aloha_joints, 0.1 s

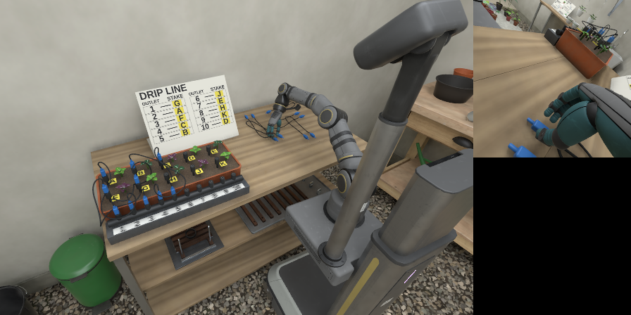R joints 19 58 34 46 5 100 -99, 526 39 858, -17 -5 -98, -31 95 0, 20, tips 13 23 104, 18 55 105, 4 55 105. Torso joints 418. Base. Camera -337 622 1544, 71 -31 -63, -40 -92 0
[0.330, 1.017, 0.594, 0.796, 0.096, 1.737, -1.736, 0.24, 0.013, 0.023, 0.104, 0.018, 0.055, 0.105, 0.004, 0.055, 0.105, 0.418, 0.000, 0.000, 0.000]

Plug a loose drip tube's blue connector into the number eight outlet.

[0.337, 1.008, 0.593, 0.815, 0.092, 1.724, -1.743, 0.25, 0.013, 0.023, 0.104, 0.018, 0.055, 0.105, 0.004, 0.055, 0.105, 0.418, 0.000, 0.000, 0.000]
